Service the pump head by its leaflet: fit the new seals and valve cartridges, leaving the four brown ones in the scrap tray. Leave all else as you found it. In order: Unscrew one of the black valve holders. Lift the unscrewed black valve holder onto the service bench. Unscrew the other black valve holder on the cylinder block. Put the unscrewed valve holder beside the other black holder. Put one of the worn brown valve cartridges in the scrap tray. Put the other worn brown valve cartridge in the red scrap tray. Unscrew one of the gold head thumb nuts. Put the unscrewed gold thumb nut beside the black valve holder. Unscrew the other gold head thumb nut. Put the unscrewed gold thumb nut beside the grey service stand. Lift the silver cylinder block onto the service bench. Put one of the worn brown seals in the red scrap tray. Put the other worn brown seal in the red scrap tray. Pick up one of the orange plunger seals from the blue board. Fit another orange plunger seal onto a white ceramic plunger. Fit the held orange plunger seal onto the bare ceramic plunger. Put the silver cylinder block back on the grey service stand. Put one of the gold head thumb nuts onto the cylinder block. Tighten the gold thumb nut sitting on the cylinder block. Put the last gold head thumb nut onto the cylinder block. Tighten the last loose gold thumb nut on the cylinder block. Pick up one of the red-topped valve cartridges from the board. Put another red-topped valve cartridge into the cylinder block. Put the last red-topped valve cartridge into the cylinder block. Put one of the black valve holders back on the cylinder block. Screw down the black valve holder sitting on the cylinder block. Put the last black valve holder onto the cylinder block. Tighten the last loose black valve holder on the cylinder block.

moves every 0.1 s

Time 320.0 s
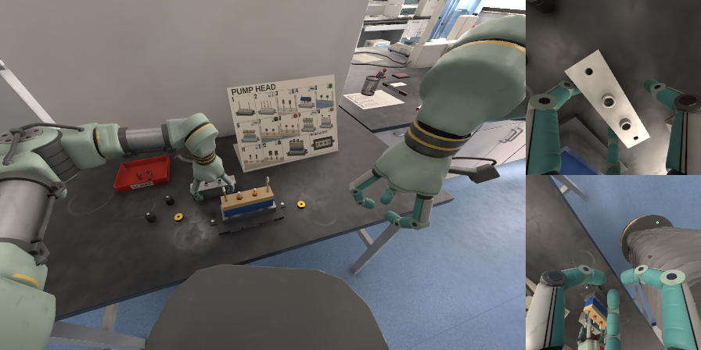C545 R555577302500600500431500427024t500480632i518510633m483510632e621538290 L459622355495599515472484595101t500560647i550471647m450471647e399556314 E503545

Li505497499m494497499
Lm499500500
hold
L500499499
hold
Lt500476500i482510500m518510500
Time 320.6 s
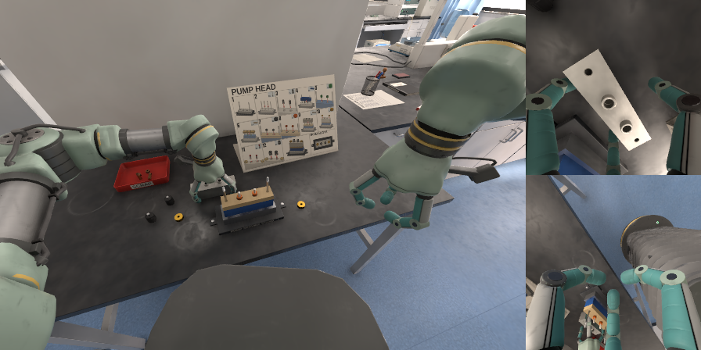C545 R555577302500600500431500427024t500480632i518510633m483510632e621538290 L459623355495599515472484595111t500563647i555468646m444468647e399556314 E503545

Lt500472502i481511500m520511500
Lt500478503i483510500
Lt500481502i490506499m511507499
Lt500480500i489508499m512509499
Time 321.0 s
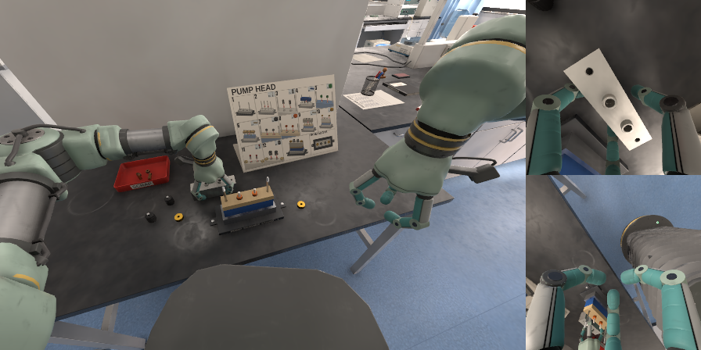C545 R555577302500600500431500427024t500480632i518510633m483510632e621538290 L459623355495599515472485595068t500536650i538477647m462476647e399556314 E503545

Lt500477498i488510499m513512498
Lt500476495i489511498m511512497
Lt500472492i491513498m509514497
Li493516497m506516497
Li495518497m504519497
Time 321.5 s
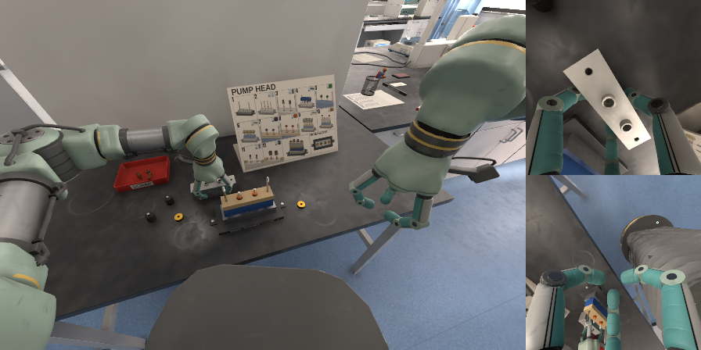C545 R555577302500600500431500427024t500480632i518510633m483510632e621538290 L459623355495599515472484595056t500526652i534477647m466477647e399556314 E503545

hold
L500500499
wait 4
L500498499
L500496499
L500493500
L500490500
L500486499
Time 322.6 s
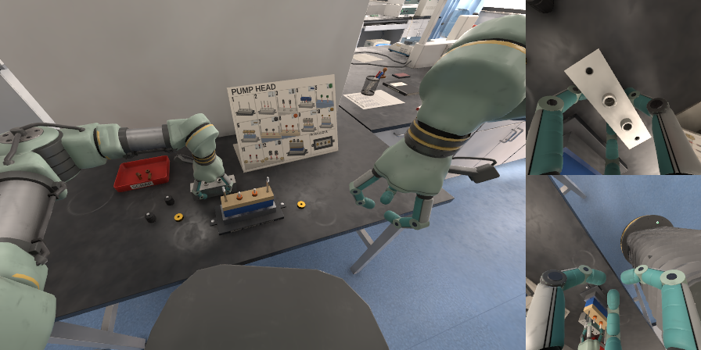C545 R555577302500600500431500427024t500480632i518510633m483510632e621538290 L459622355495599514472485595057t500527652i534477647m466477647e399556314 E503545

L500482499
L500478498
L500478499
L500475498
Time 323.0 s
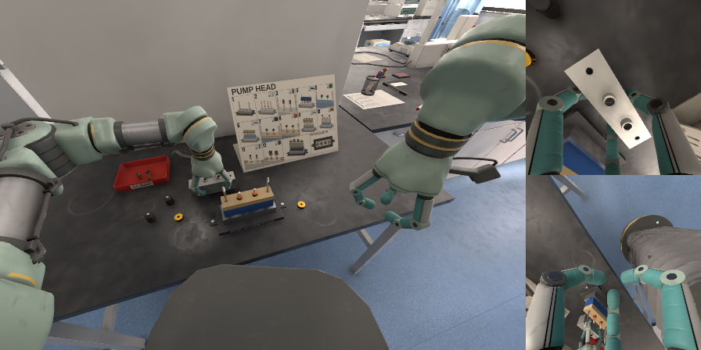C545 R555576301500600500431500427024t500480632i518510633m483510632e621538290 L459618355495599515472484595057t500527652i534477647m466477647e399553313 E503545

L501476499
L501478499
L501482498
hold
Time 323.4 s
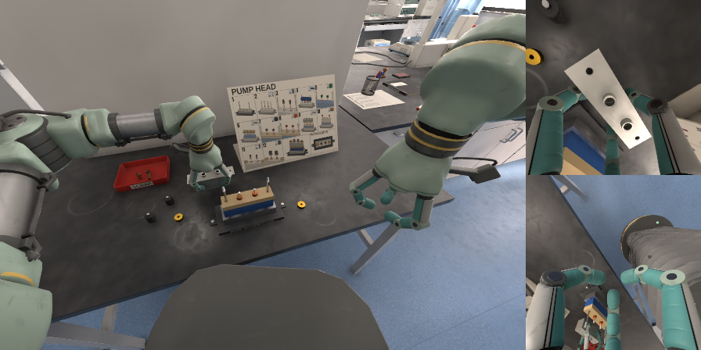C545 R555577301500600500431500427024t500480632i518510633m483510632e621538290 L459612355495599515472484595057t500527652i534477647m466477647e399550313 E503545

hold
L500494498
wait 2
L499486499
L500476498
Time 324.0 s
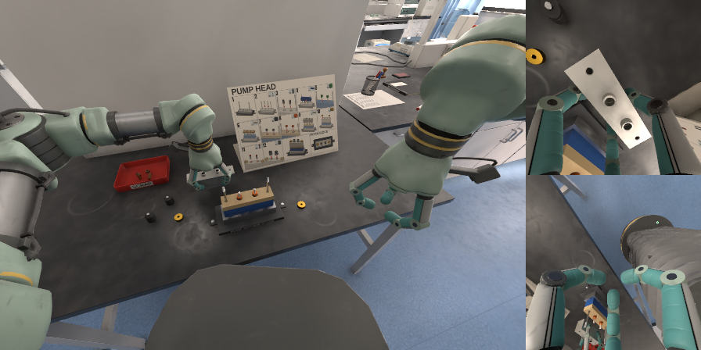C545 R556577301500600500431500427024t500480632i518510633m483510632e621538290 L459611355495599515472485595057t500527653i534477647m466477647e399549313 E503545

L506463494
L515455488
L527451479
L537450471
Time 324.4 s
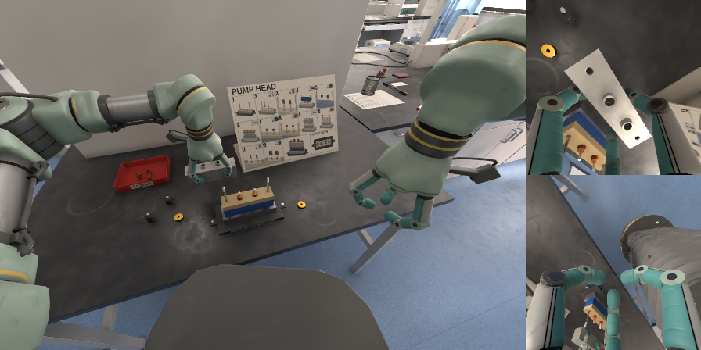C545 R556577301500600500431500427024t500480632i518510633m483510632e622538290 L461601353495599515472484595056t500527653i534477647m466478647e401542314 E503545

L543450466
L545450465
L545450465
L544453465
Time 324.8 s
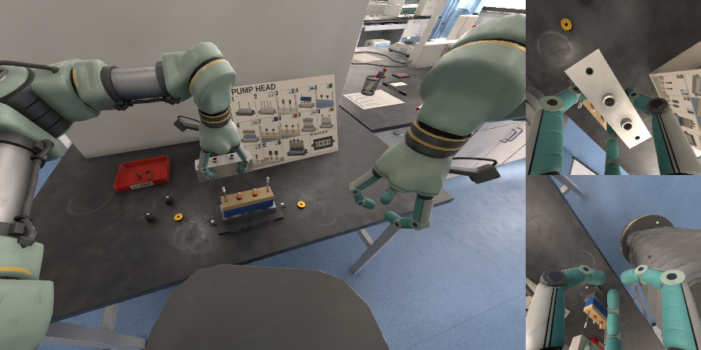C545 R555577302500600500431500427024t500480632i518510633m483510632e621538290 L476585342495599515472484595056t500527653i534477647m466478647e411532316 E503545

L539467468
L532484473
L521502483
L511513491
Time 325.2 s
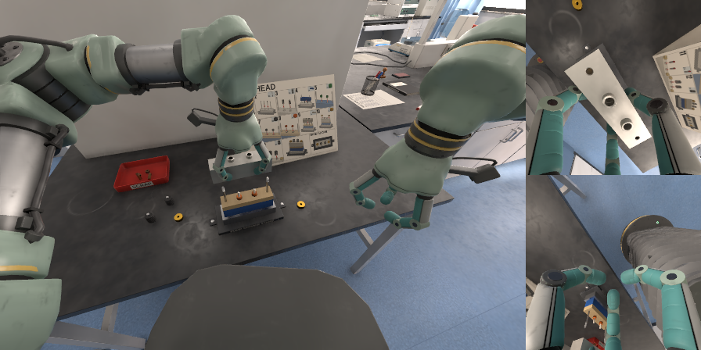C545 R555577302500600500431500427024t500480632i518510633m483510632e621538290 L487578334495599515472484595056t500527653i534477647m466478647e421527319 E503545

L504512497
hold
hold
L499496498
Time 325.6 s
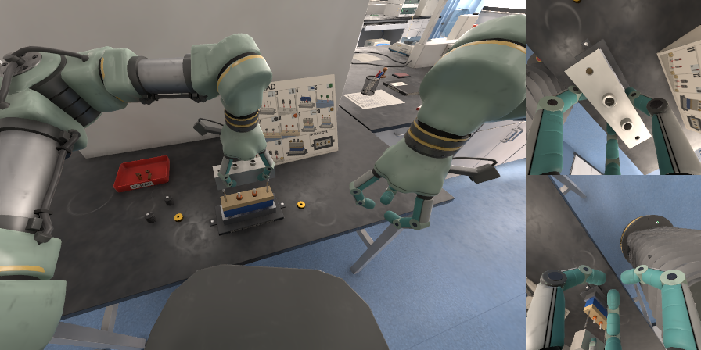C545 R555577302500600500431500427024t500480632i518510633m483510632e621538290 L489583333495599515472484595056t500527653i534477647m466478647e422530320 E503545

hold
hold
L499497498
L500498497501501500500
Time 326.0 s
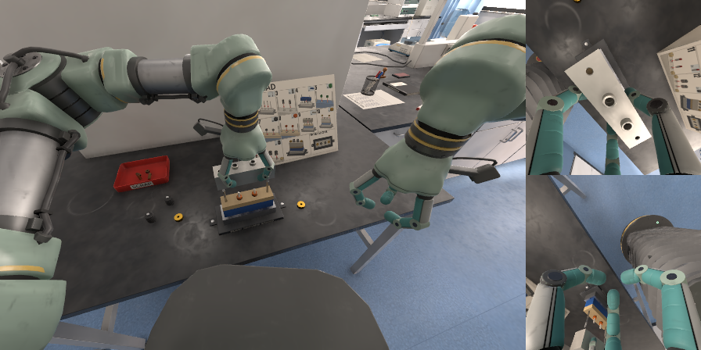C545 R555577302500600500431500427024t500480632i518510633m483510632e621538290 L489583333495599515472484595056t500527653i534477647m466478647e422530320 E503545

L500500497
L500500497
L500500497
L500499498
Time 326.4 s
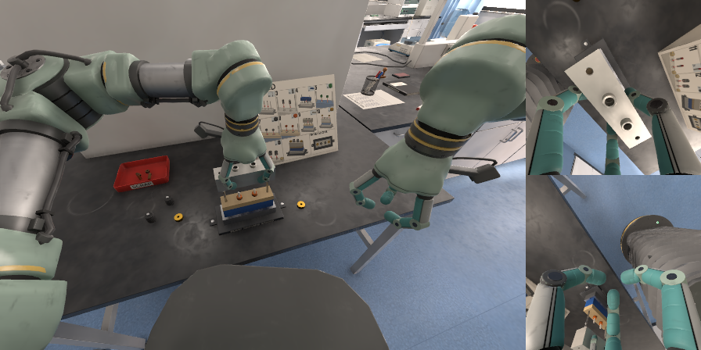C545 R555577302500600500431500427024t500480632i518510633m483510632e621538290 L489584333495599515473484595056t500527653i534477647m466478647e422531320 E503545

L500498498
hold
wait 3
L499496498
L499498498
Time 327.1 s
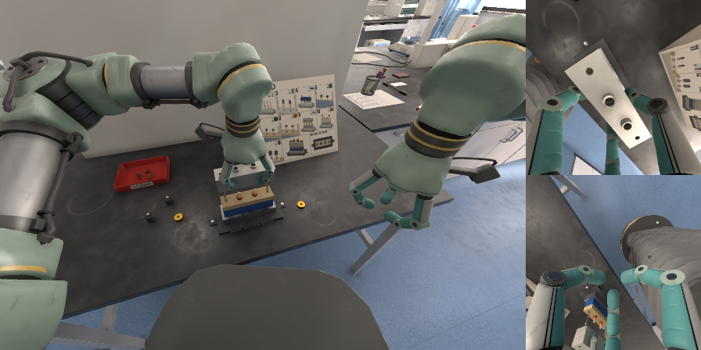C545 R555577302500600500431500427024t500480632i518510633m483510632e621538290 L489585332495599515473484595056t500527653i534477647m466478647e422531320 E503545

L499499498
L499500498
L499501498
L499502499
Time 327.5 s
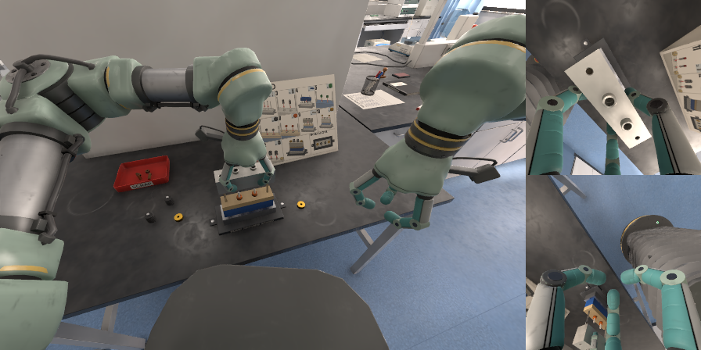C545 R555577302500600500431500427024t500480632i518510633m483510632e621538290 L489586332495599515473484595056t500527653i534477647m466478647e422532320 E503545

L499502499
hold
hold
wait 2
L500499498
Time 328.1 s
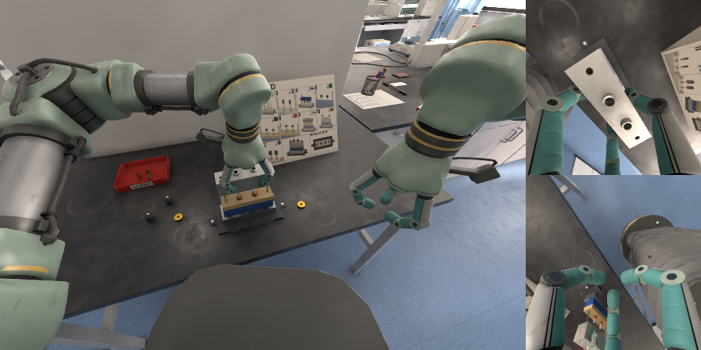C545 R555577302500600500431500427024t500480632i518510633m483510632e621538290 L489588333495599515473484595056t500527653i534477647m466478647e422533321 E503545

L500502499
L500507499
L500510499
L500513499
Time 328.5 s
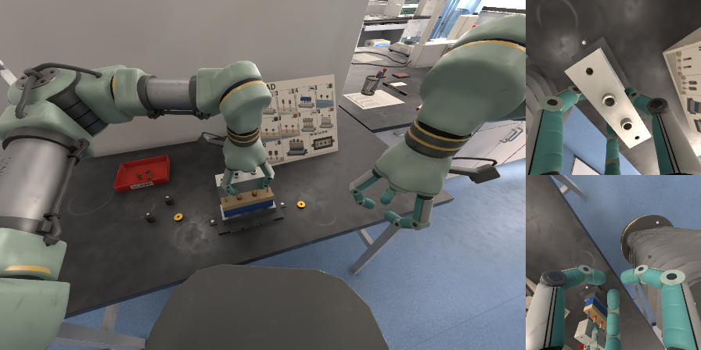C545 R555577302500600500431500427024t500480632i518510633m483510632e621538290 L489591333495599515473484595056t500527653i534477647m466478647e422535321 E503545

L500515499
L499515498
L499514498
L499511498
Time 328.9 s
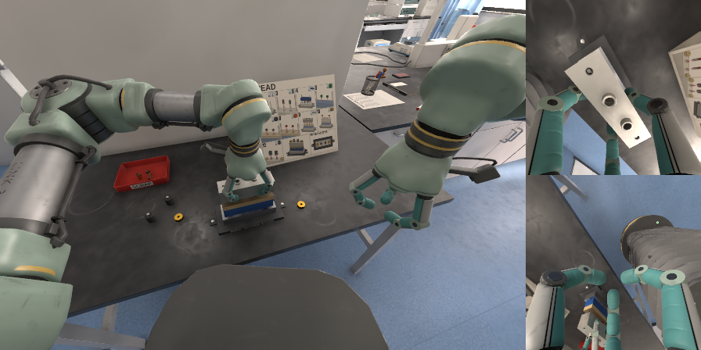C545 R555577302500600500431500427024t500480632i518510633m483510632e621538290 L489597333495599515473484595056t500527653i534477647m466478647e422539322 E503545

L500508498
L500505497
L500503497
hold
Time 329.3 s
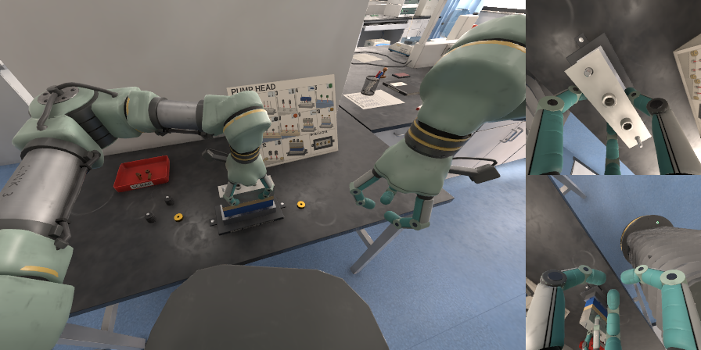C545 R555577302500600500431500427024t500480632i518510633m483510632e621538290 L489600332495599515473484595055t500526652i533478647m466478647e422542322 E503545

L499499498
hold
hold
L500502499t500488496i502500500m499500500
L500501499t500501500i500499500m500499500
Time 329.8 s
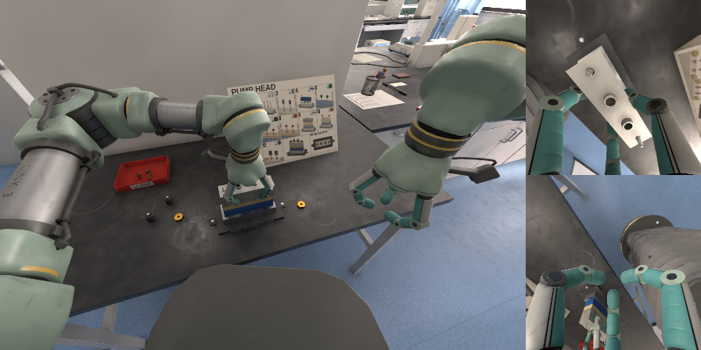C545 R555577302500600500431500427024t500480632i518510633m483510632e621538290 L489600333495599515473484595054t500526652i533478647m466479647e422542323 E503545

L499494499t500502500i502499500m498499500
L499499499500500500500t500501500i501500500m500501500
hold
hold
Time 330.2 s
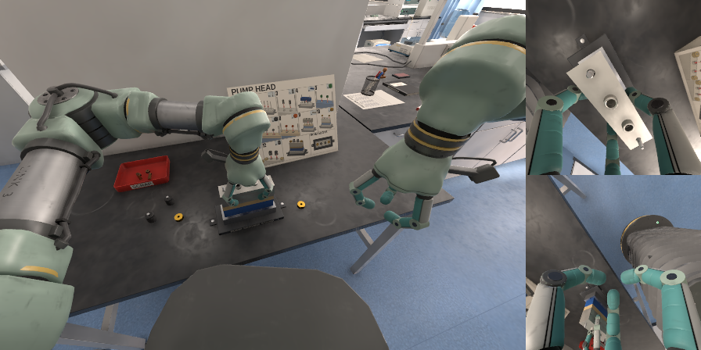C545 R555577302500600500431500427024t500480632i518510633m483510632e621538290 L488601332494599515473484595058t500528652i534477647m465477647e421542323 E503545

Lt500498499i500501500
hold
Lt500500498i503500500m498501500
Lt500510496i511497500m490497500
Lt500523492i522493499m480492499
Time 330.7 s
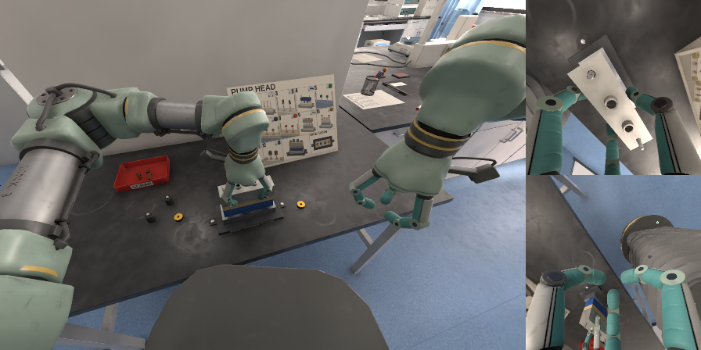C545 R555577302500600500431500427024t500480632i518510633m483510632e621538290 L488601332494599515472484595063t500531651i536475647m463476647e421542323 E503545

Lt500529492i531488497m471487497
Lt500526497i525487499m474487498
Lt500516501i515491500m485491500
Lt500507502i503497500m497497500
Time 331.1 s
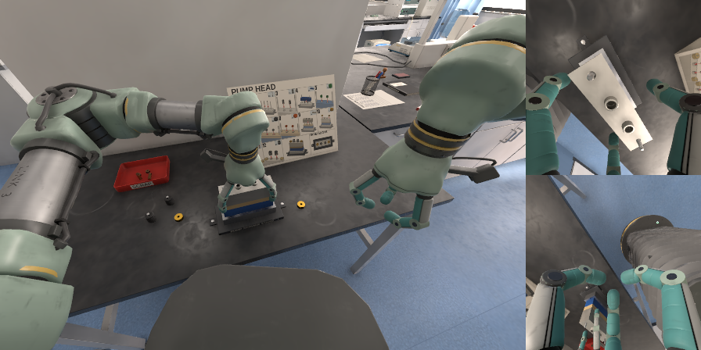C545 R555577302500600500431500427024t500480632i518510633m483510632e621538290 L488601332494599515472484595128t500562645i567462646m433462646e421542323 E503545

Li496502501m504502501
Li494503500m506503500
Lt500499500i494503500m506503500
Li494503500m506503500
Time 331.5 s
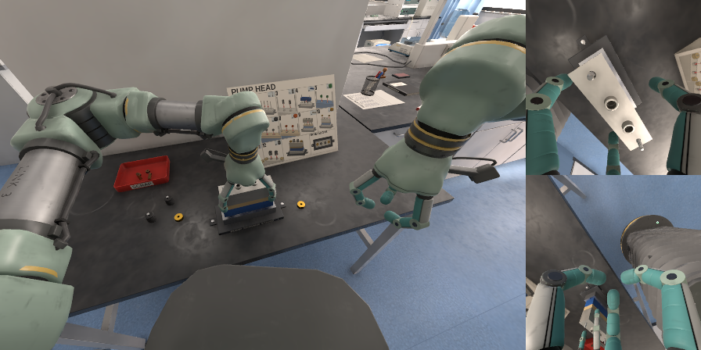C545 R555577302500600500431500427024t500480632i518510633m483510632e621538290 L488601332494599515472484595121t500564646i562465647m438464646e421542323 E503545

Li494503500m506504500
Li495503500m505503500
hold
hold
hold
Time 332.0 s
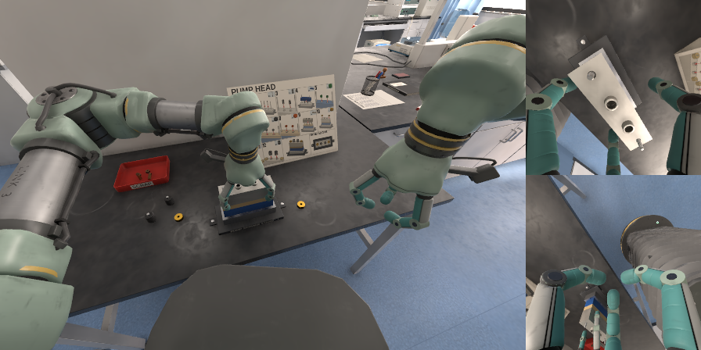C545 R555577302500600500431500427024t500480632i518510633m483510632e621538290 L488601332494599515472484595111t500563646i555468646m445468646e421542323 E503545

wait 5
L500497499
L499491499
L501482499499500500500
L508474501492502497500
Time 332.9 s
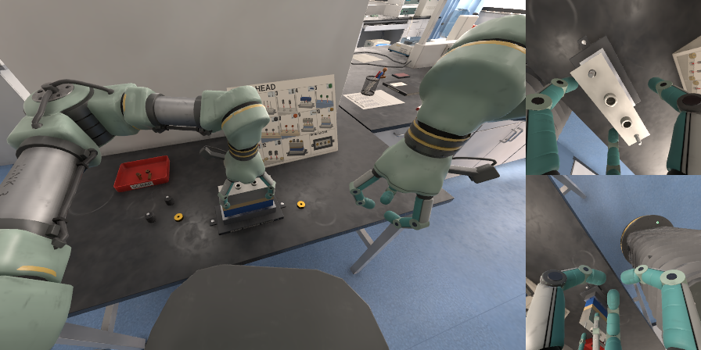C545 R555577302500600500431500427024t500480632i518510633m483510632e621538290 L488598332494599514472485595111t500563646i555468646m445468646e421540322 E503545

L518470503485504495500
L536471507486506495500
L553474511491507497500
L566477512496508499500
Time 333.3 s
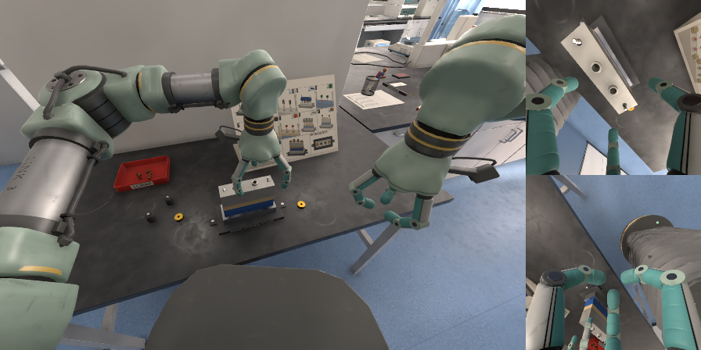C545 R555577302500600500431500427024t500480632i518510633m483510632e621538290 L501589335499600500478499598111t500563646i555468646m445468646e429536323 E503545

L571481512499509499500
L571491512500510499500
L567504512501511499500
L554524510501511500500
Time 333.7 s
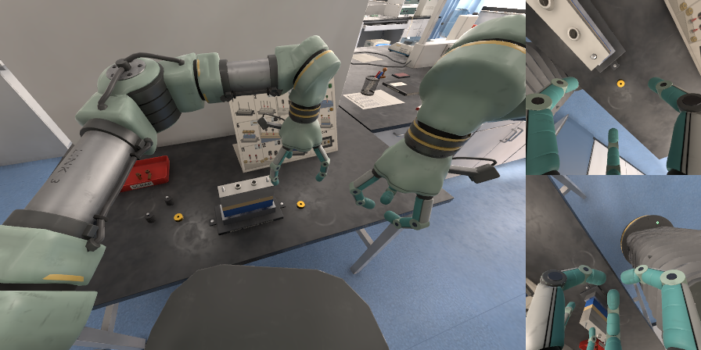C545 R555577302500600500431500427024t500480632i518510633m483510632e621538290 L523587339499600499489500599111t500563646i555468646m445468646e452533324 E503545

L538541507501510500500
L521554503501509499500
L510558501501508499500
L503559499501507499500
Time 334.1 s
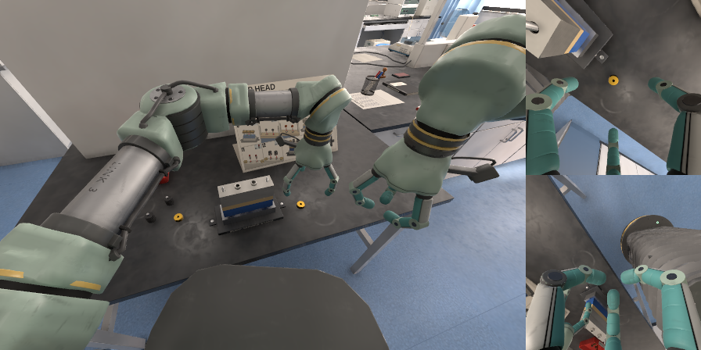C545 R555577302500600500431500427024t500480632i518510633m483510632e620538290 L531604341499600500500500600111t500563646i555468646m445468646e462542324 E503545

L500556498500507499500e502542503
L499548498500505500500e502537502
L498539499500504500500
L498524499
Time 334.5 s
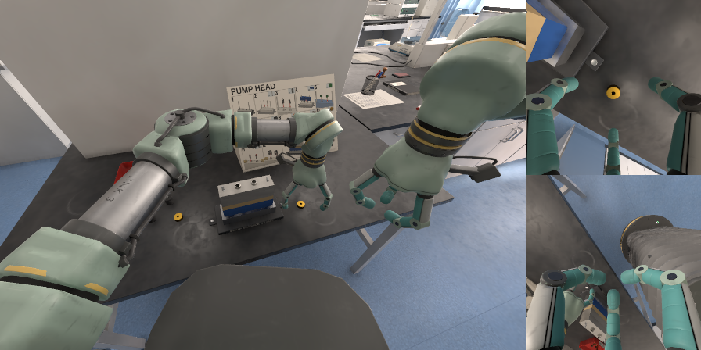C545 R555576302500600500431500427024t500480632i518510633m483510632e621538290 L531618341499600500505500600111t500563646i555468646m445468646e462553325 E503545

L498512499
hold
hold
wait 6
L498501500t500494500i492504500m508505500
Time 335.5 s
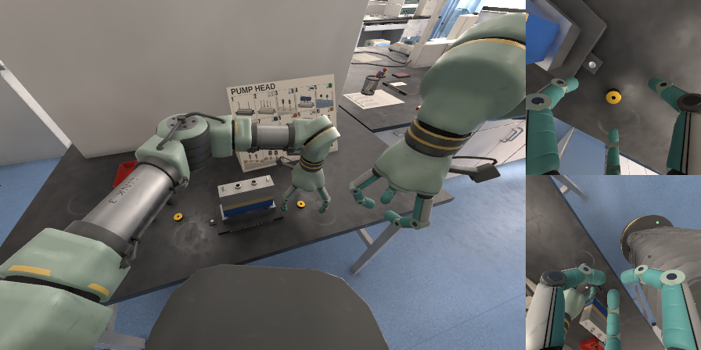C545 R555576302500600500431500427024t500480632i518510633m483510632e621538290 L531621341499600500506500600111t500563646i555468646m445468646e462556325 E503545

L498504501t500490500i489506500m511507500
L498508501i489506500m511506500
L498509500t500493500i489506500m511506500
L498510499t500495500i490506500m511506500
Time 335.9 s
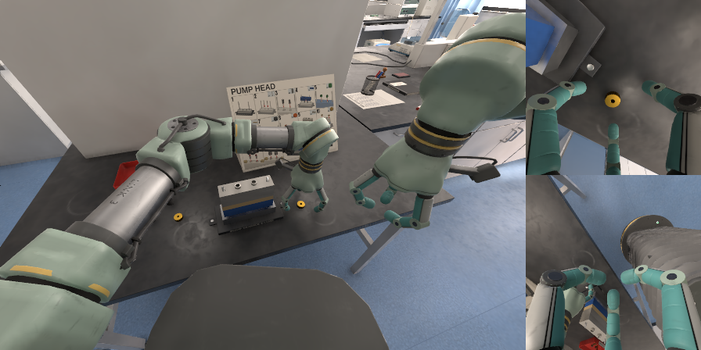C545 R555576302500600500431500427024t500480632i518510633m483510632e621538290 L530623341499600500506500600087t500553646i544475646m456475646e462557325 E503545

L498508499t500495500i490506500m511506500
L498505499t500494500i490506500m510506500
Lt500489500i490506500m510506500
Lt500488500i490506500m510506500
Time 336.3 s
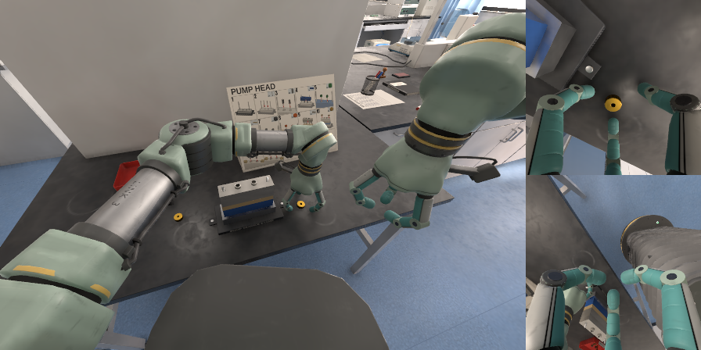C545 R555576302500600500431500427024t500480632i518510633m483510632e621538290 L530625341499600500506500600065t500546646i533481647m468481646e462559325 E503545

Lt500488500i496503500m504502500
L499501500t500488500i496503500m504502500
Lt500496499i494504498m506503498
Lt500484495i476514490m524514490
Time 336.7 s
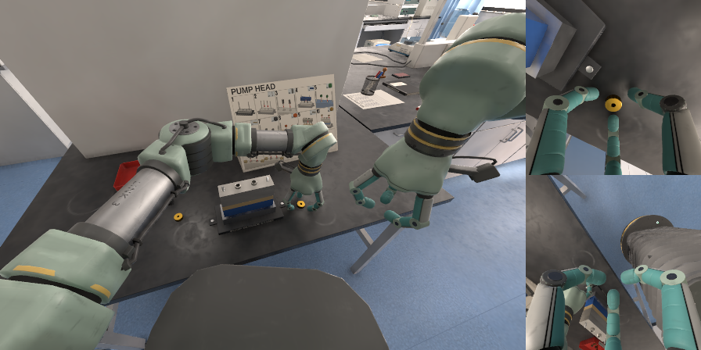C545 R555576302500600500431500427024t500480632i518510633m483510632e621538290 L530625341499600500506500600047t500532646i527484646m473484646e462559325 E503545

Lt500472486i460523474m539523474
Lt500471486i465520476m535520476
Lt500482492i480512488m520512488
Lt500488496i489508495m513507494
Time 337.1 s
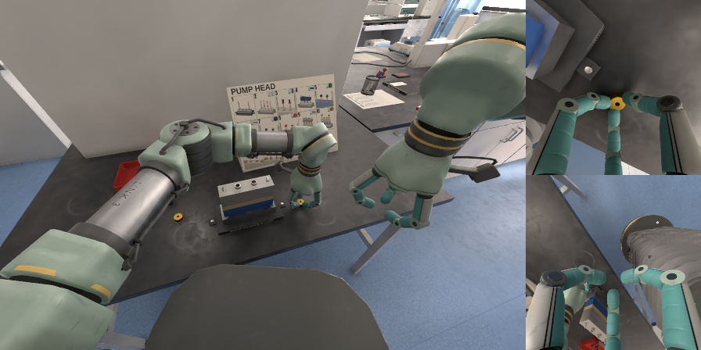C545 R555576302500600500431500427024t500480632i518510633m483510632e621538290 L530626341499600500506500600016t500523643i510493640m488494640e462559325 E503545

Lt500495499i496504500m506503499
Lt500500501i501502501m501500501
hold
Lt500497499
